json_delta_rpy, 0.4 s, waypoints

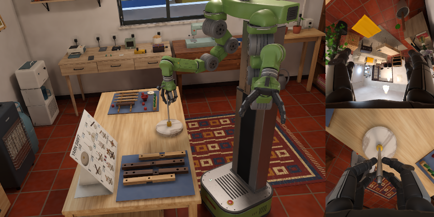R 430 -165 200, 0 0 -100, 32 -95 0, 9, tips 18 -13 147, 18 12 147, -18 9 146, -18 -8 147. L 393 576 470, 54 47 -70, -65 76 0, 126, tips 18 74 147, 18 -74 147, -18 -74 147, -18 74 147. Base. Camera 1060 1239 1032, -33 -80 -50, -91 42 -7

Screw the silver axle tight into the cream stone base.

{"right": {"position": {"x": -1.2, "y": 10.4, "z": -0.8}, "rotation": {"roll": -0.1, "pitch": 0.1, "yaw": -33.0}, "grip": 0.00, "thumb": {"thumb_x": 0.0, "thumb_y": 15.5, "thumb_z": -7.1}, "index": {"index_x": 0.0, "index_y": -22.2, "index_z": -10.2}, "middle": {"middle_x": 0.0, "middle_y": -21.2, "middle_z": -10.5}, "ring": {"ring_x": 0.0, "ring_y": 21.6, "ring_z": -11.5}}, "left": {"position": {"x": 0.2, "y": -0.2, "z": 0.1}}, "base": {"forward": 0.1, "left": 0.0, "turn_left": 0.0}}
